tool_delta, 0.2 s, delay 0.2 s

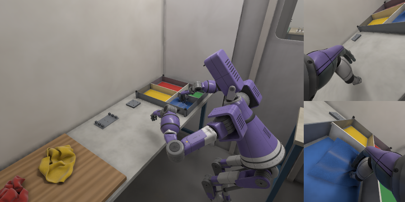R 274 938 1511, -7 100 4, -81 -8 57, 16, tips 16 31 123, 21 61 124, 4 63 125, -13 59 122. L 31 857 1100, -9 99 12, 60 15 -78, 59, tips 14 -10 124, 21 -84 125, 4 -84 125, -13 -85 121. Base. Camera 1760, -1 52 85, 100 2 0

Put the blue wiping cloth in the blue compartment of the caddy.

R503496502501500500504t499496501i500500500m500500500r500498500 L500500500500500500501t500499500i500501500m500501500r500500500 B500500500
